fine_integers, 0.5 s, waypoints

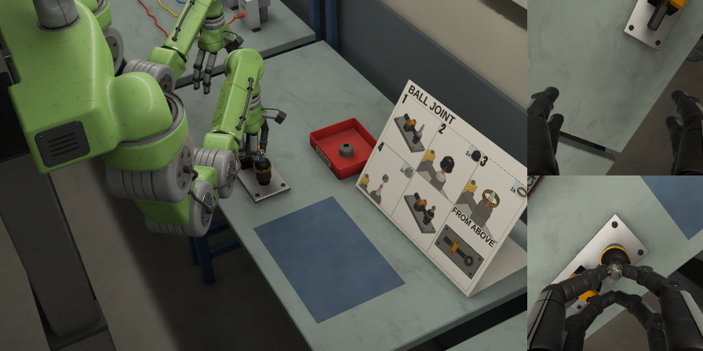R 412 218 110, 0 0 -100, -68 -73 0, 10, tips 18 -13 145, 18 13 145, -18 4 145, -18 -5 146. L 443 480 181, 0 0 -100, -91 -42 0, 126, tips 18 74 146, 18 -74 146, -18 -74 147, -18 74 147. Base. Camera -70 -1061 1260, 27 69 -67, 90 -43 -8
41161,21813,10961,29215,-11502,15,1007,1830,-1268,14485,1842,1339,14508,-1842,431,14528,-1842,-471,14556,44253,47973,18078,-26456,16926,-11,12610,1805,7408,14649,1842,-7428,14647,-1843,-7377,14683,-1842,7382,14663,0,0,0

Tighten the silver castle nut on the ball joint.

41576,22171,11174,27330,-15443,-24,0,1841,1519,12875,1942,-2761,11608,-1842,-3648,11246,-1842,3614,11248,44234,47979,18084,-26447,16921,-1,12610,1807,7399,14653,1842,-7385,14657,-1842,-7308,14692,-1842,7373,14670,7,2,2
